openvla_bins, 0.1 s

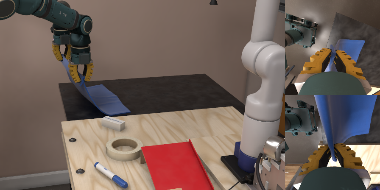R -221 -60 1467, -3 93 37, 91 -12 39, 5. L -332 -158 1702, -2 93 37, 91 -13 39, 3. Camera 629, 3 -93 -37

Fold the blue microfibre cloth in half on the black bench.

130 129 129 126 127 129 18 130 128 129 127 128 129 9
